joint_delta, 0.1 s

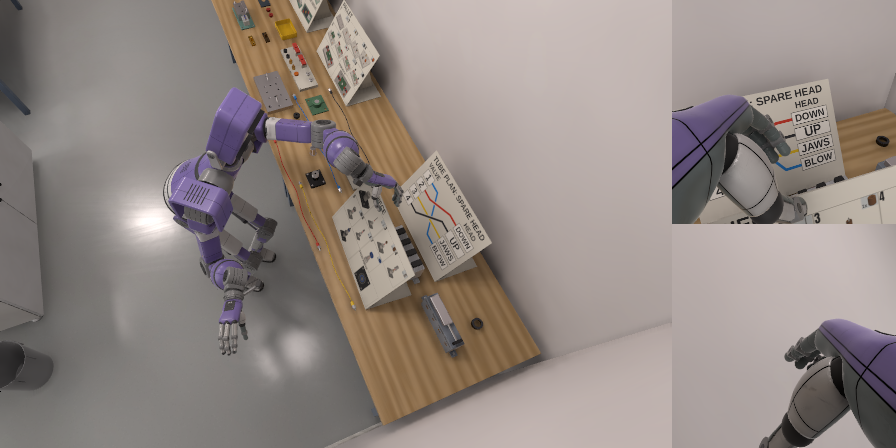R joints 27 14 39 139 -36 -59 43, 360 -562 197, 44 -76 -48, 3 -53 85, 96, tips 15 -12 123, 21 106 124, 4 106 125, -13 107 122. L joints 126 9 -58 69 40 -94 91, 688 -2 334, 34 -37 -86, -81 -59 -7, 46, tips 15 -16 124, 21 -77 125, 4 -78 125, -12 -78 122. Torso joints 384. Base. Camera 702 -704 1514, -12 44 -89, 95 31 2

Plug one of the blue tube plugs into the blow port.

R500500499499499500500500t500500500i500500500m500500500r500500500 L485501496508491507507501t499500500i500500500m500500500r500500500 B500500500
